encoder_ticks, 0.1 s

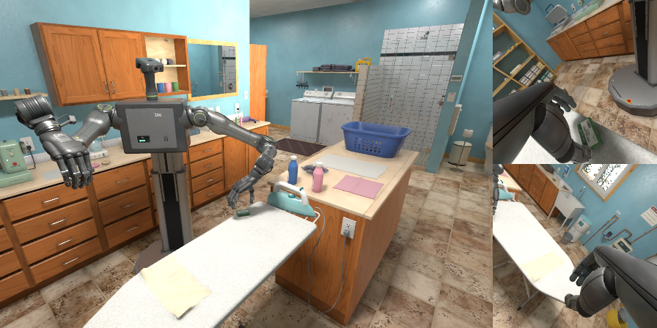R joints 78 11 61 44 -102 -30, 804 -44 1273, 5 -2 -100, 47 88 0, 26, tips 18 33 148, 25 78 149, 5 78 149, -15 78 145, -33 81 130. L joints -2 65 107 99 -80 -67, 419 486 950, 0 0 -100, -17 99 0, 84, tips 18 -5 148, 25 -107 149, 5 -107 149, -15 -107 145, -33 -109 129. Torso joints 817. Camera 1574 434 1611, -93 6 -36, 7 100 -1
2933,2176,2745,2549,886,1710,26,18,33,148,25,78,149,5,78,149,-15,78,145,-33,81,130,2023,2789,3267,3176,1142,1288,84,18,-5,148,25,-107,149,5,-107,149,-15,-107,145,-33,-109,129,817

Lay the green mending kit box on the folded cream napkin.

2933,2176,2746,2549,886,1710,26,18,34,148,25,78,149,5,78,149,-15,79,145,-33,81,130,2020,2786,3266,3173,1142,1284,83,18,-5,148,25,-106,149,5,-107,149,-15,-107,145,-33,-109,129,817
